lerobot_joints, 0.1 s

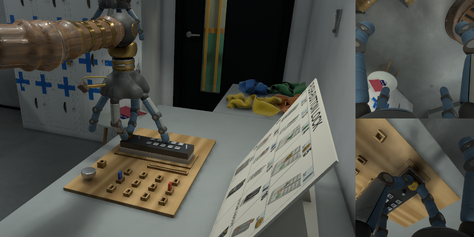R joints 23 74 -90 98 73 -93 0, 652 18 64, 3 -1 -100, 25 97 0, 13, tips 0 -17 178, 116 0 177, 3 16 178, -116 0 177. L joints -20 97 80 118 -101 -95 -10, 489 543 284, 0 0 -100, 0 -100 0, 195, tips 0 110 179, 110 0 179, 0 -110 179, -110 0 179. Torso joints 305. Camera 839 -767 402, -5 94 -34, 100 7 3
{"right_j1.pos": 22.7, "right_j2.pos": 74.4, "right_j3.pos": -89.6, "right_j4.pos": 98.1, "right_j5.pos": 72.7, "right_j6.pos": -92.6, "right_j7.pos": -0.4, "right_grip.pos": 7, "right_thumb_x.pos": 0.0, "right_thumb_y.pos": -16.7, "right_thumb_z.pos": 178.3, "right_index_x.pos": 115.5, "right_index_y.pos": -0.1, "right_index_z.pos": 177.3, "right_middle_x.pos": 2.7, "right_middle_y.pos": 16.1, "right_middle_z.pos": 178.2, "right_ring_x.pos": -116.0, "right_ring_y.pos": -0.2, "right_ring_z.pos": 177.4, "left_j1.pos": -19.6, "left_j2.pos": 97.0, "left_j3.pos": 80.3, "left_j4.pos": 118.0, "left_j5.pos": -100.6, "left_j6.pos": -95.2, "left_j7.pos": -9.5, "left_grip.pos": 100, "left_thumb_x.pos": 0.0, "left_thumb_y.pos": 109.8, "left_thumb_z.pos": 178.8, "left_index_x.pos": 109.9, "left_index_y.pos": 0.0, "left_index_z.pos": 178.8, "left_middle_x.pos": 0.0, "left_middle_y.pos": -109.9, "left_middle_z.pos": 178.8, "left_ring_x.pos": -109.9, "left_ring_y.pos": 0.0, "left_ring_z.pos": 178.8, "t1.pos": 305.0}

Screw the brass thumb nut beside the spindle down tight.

{"right_j1.pos": 22.7, "right_j2.pos": 74.4, "right_j3.pos": -89.6, "right_j4.pos": 97.9, "right_j5.pos": 72.4, "right_j6.pos": -92.4, "right_j7.pos": -0.3, "right_grip.pos": 7, "right_thumb_x.pos": 0.0, "right_thumb_y.pos": -17.7, "right_thumb_z.pos": 178.3, "right_index_x.pos": 115.4, "right_index_y.pos": 0.0, "right_index_z.pos": 177.3, "right_middle_x.pos": 2.7, "right_middle_y.pos": 17.1, "right_middle_z.pos": 178.2, "right_ring_x.pos": -115.9, "right_ring_y.pos": -0.2, "right_ring_z.pos": 177.5, "left_j1.pos": -19.6, "left_j2.pos": 96.9, "left_j3.pos": 80.3, "left_j4.pos": 118.0, "left_j5.pos": -100.6, "left_j6.pos": -95.2, "left_j7.pos": -9.5, "left_grip.pos": 100, "left_thumb_x.pos": 0.0, "left_thumb_y.pos": 109.8, "left_thumb_z.pos": 178.8, "left_index_x.pos": 109.9, "left_index_y.pos": 0.0, "left_index_z.pos": 178.8, "left_middle_x.pos": 0.0, "left_middle_y.pos": -109.9, "left_middle_z.pos": 178.8, "left_ring_x.pos": -109.9, "left_ring_y.pos": 0.0, "left_ring_z.pos": 178.8, "t1.pos": 305.0}
